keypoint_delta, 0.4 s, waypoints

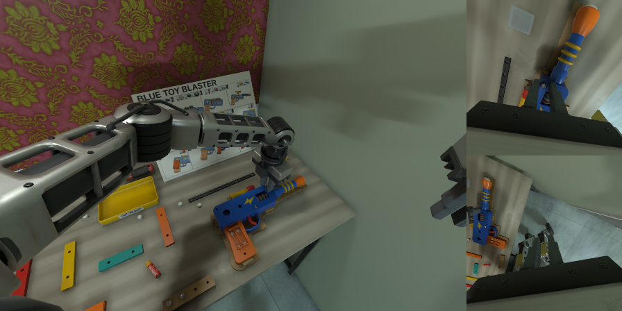R 322 258 138, 0 100 0, 89 0 -46, 15. L 106 491 360, 0 100 0, 57 0 -82, 20. Base. Head 12 45. Camera 546, 0 71 71, 100 0 0

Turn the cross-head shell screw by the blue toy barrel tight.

R500500500 L500499500497501506502501495 B500500500
